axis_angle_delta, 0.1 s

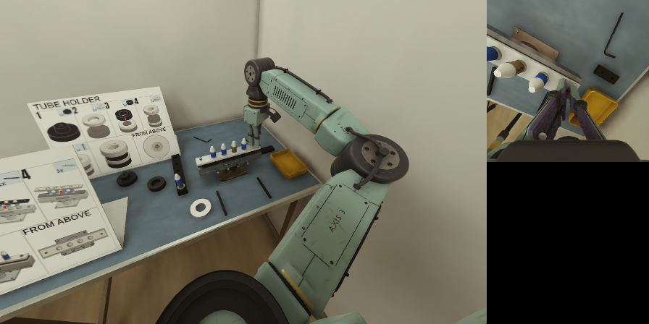R 722 -212 119, 0 1 -100, 59 -81 -1, 4. Base. Head -16 43. Camera 236 -23 493, 70 -20 -68, -28 -96 0

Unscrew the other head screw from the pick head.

position: 0.1 0.1 0.0; rotation: 0.00 -0.02 1.00 30.5; gripper: 0.0
